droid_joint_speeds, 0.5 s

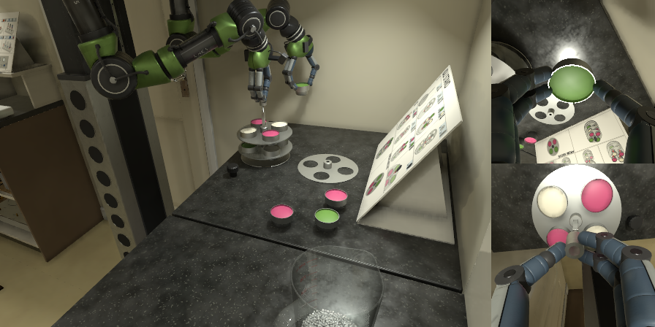R joints -39 4 109 31 -83 136, 389 106 1061, -1 4 -100, -4 -100 -4, 10, tips 0 -15 145, 12 14 146, -12 11 147. L joints 9 -10 121 -21 -76 -142, 449 307 1049, 7 -6 -100, 69 73 1, 45, tips 0 31 145, 12 -31 146, -12 -31 146. Torso joints 816. Base. Camera 771 -762 1353, -41 78 -48, 90 43 -7

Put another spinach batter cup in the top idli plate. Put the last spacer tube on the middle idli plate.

[0.00, -0.01, -0.05, 0.01, 0.05, -0.03, 1.00, 0.000, 0.000, 0.000, 0.000, 0.000, 0.000, 0.000, 0.000, 0.000, 0.00, 0.00, 0.00, 0.00, 0.00, 0.00, 0.76, 0.000, 0.000, 0.000, 0.000, 0.000, 0.000, 0.000, 0.000, 0.000, 0.000, 0.000, 0.000, 0.000]
